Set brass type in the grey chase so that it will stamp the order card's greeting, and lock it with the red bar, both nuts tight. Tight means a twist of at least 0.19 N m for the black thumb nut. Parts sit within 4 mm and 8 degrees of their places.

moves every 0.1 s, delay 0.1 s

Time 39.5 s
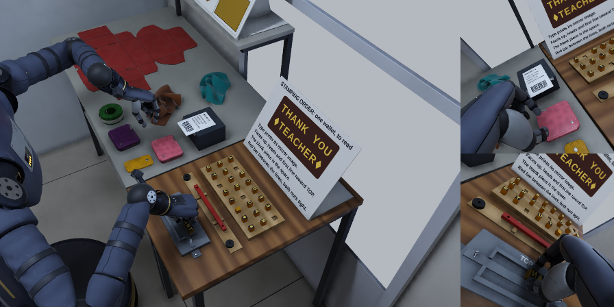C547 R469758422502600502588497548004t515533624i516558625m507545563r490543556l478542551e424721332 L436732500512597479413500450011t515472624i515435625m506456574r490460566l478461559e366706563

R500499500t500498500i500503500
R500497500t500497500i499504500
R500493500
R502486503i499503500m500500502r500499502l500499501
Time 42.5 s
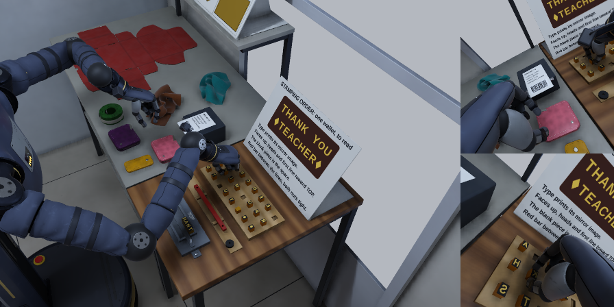C547 R499759471504600502587496550005t515532625i515560626m506544574r490540566l479539559e444728385 L436732500512597479413500450011t515472624i515435625m506456574r490460566l478461559e366706563

Rt500507498i501493498m500500499r500500499l500500499
Rt501513496i501491496m500500497r500500497l500500497
Rt501514496i502489496l501500497
R499499500m500500497r500500497
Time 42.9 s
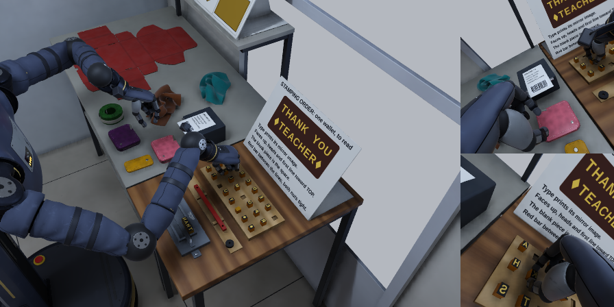C547 R499759471504600502587496550003t515533624i516558626m506544573r490540565l478539558e444728385 L436732500512597479413500450011t515472624i515435625m506456574r490460566l478461559e366706563

R499492500i502488496m500500497r500500497l501501498
R499484499m500500497l500500498
R494478492m500500497r500500497l500500498
R488477482m500500497r500500497l500500498e503491481
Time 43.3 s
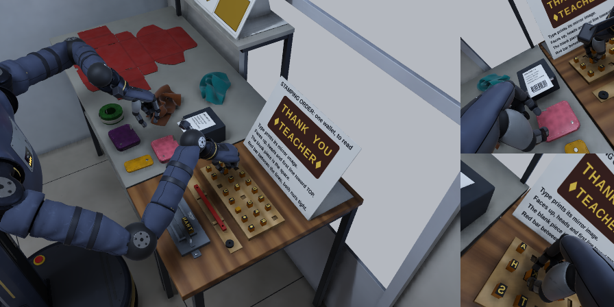C547 R498755471504600502587496550003t515533624i516558625m507544569r491540561l479540555e445727385 L436732500512597479413500450011t515472624i515435625m506456574r490460566l478461559e366706563

R480484472
R474493464t502512496m500500497r499501497l500501498
R471498461
R471499461m500500497l500501498
